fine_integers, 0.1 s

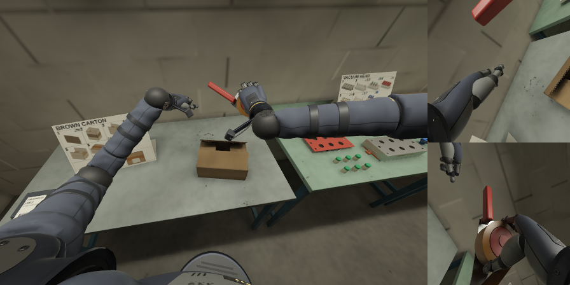R 630 -46 1206, 74 -20 -64, 63 52 57, 96, tips 16 -11 123, 21 106 123, 5 106 125, -12 103 122, -28 102 103. L 655 246 1106, 27 19 -95, -94 26 -22, 0, tips 64 -95 80, 24 -81 105, 5 -84 111, -14 -78 106, -31 -69 91. Base. Head 9 47. Camera 130 12 1512, 67 11 -73, 16 -99 0
62978,-4552,120552,11985,19479,3058,9600,1556,-1125,12284,2142,10629,12319,460,10606,12539,-1192,10320,12214,-2800,10180,10327,65517,24560,110620,-17317,22116,-294,0,6401,-9529,7964,2351,-8058,10459,460,-8418,11091,-1358,-7823,10584,-3128,-6878,9126,0,0,0,1580,8205

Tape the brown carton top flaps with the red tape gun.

62900,-5524,122348,11344,18018,3681,8745,1243,1579,12484,1933,7971,12713,645,9034,12613,-1046,9215,12418,-2785,10175,10352,66211,24329,111378,-15634,21832,653,0,6399,-9522,7972,2353,-8045,10455,457,-8418,11086,-1360,-7809,10580,-3130,-6867,9121,4,0,3,1576,8204
